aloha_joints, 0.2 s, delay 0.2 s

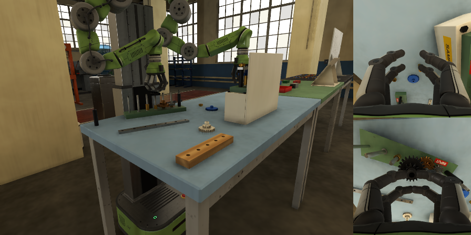R joints -73 -55 45 126 114 155 98, 126 -44 978, 0 0 -100, 2 100 0, 11, tips 19 -14 130, 18 13 130, -18 6 130, -18 -5 130. L joints 35 -38 87 61 123 144 -114, 364 396 1005, 0 0 -100, 92 -38 0, 30, tips 18 23 147, 18 -23 147, -18 -23 147, -18 23 147. Torso joints 812. Base. Camera 903 -686 1118, -68 68 -27, 71 70 -3
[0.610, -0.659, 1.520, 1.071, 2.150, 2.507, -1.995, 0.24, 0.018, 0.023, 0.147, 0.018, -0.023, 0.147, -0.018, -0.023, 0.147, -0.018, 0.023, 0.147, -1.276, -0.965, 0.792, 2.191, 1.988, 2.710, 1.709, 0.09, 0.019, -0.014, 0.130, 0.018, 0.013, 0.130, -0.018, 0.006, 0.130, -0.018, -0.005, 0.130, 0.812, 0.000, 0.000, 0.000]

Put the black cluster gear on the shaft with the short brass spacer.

[0.611, -0.666, 1.546, 1.061, 2.135, 2.526, -2.011, 0.24, 0.018, 0.022, 0.147, 0.018, -0.023, 0.147, -0.018, -0.023, 0.147, -0.018, 0.023, 0.147, -1.279, -0.911, 0.702, 2.214, 2.018, 2.675, 1.742, 0.00, 0.018, -0.002, 0.124, 0.017, -0.005, 0.119, -0.018, -0.011, 0.118, -0.018, 0.011, 0.119, 0.806, 0.000, 0.000, 0.000]
